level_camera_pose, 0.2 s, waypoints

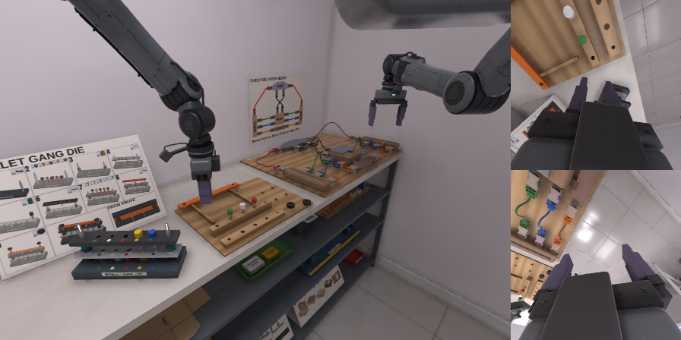R 501 232 962, 0 100 0, 100 0 -8, 94. L -145 341 603, 0 100 0, 12 0 -99, 32. Base. Camera 490, -1 40 92, 100 2 0
R625558491500600500600500492094 L464585401500600500512500401032 B500500500

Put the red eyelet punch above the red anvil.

L472587408500600500512500401032
